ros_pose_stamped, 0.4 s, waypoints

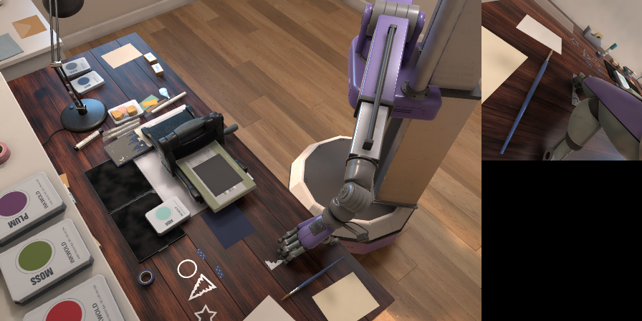R 233 677 -6, -2 -2 -100, 86 51 -2, 93, tips 15 -37 105, 21 131 99, 4 132 103, -13 132 99, -32 124 77. Camera 339 1228 1084, 10 -61 -78, -99 -16 -1
pose: {position: {x: 0.2334, y: 0.6769, z: -0.0056}, orientation: {x: -0.496, y: -0.868, z: 0.012, w: 0.004}}
gripper: {position: 0.0931}
thumb: {thumb_x: 0.0152, thumb_y: -0.0371, thumb_z: 0.1048}
index: {index_x: 0.0214, index_y: 0.1306, index_z: 0.0986}
middle: {middle_x: 0.0042, middle_y: 0.1323, middle_z: 0.1027}
ring: {ring_x: -0.0127, ring_y: 0.1323, ring_z: 0.0992}
little: {little_x: -0.0323, little_y: 0.1238, little_z: 0.0769}

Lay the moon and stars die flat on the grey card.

pose: {position: {x: 0.1886, y: 0.6395, z: -0.0056}, orientation: {x: -0.496, y: -0.868, z: 0.013, w: 0.009}}
thumb: {thumb_x: 0.0155, thumb_y: -0.0372, thumb_z: 0.1047}
index: {index_x: 0.0213, index_y: 0.1304, index_z: 0.0994}
middle: {middle_x: 0.0041, middle_y: 0.1289, middle_z: 0.1044}
ring: {ring_x: -0.0126, ring_y: 0.1328, ring_z: 0.0994}
little: {little_x: -0.0323, little_y: 0.1240, little_z: 0.0768}
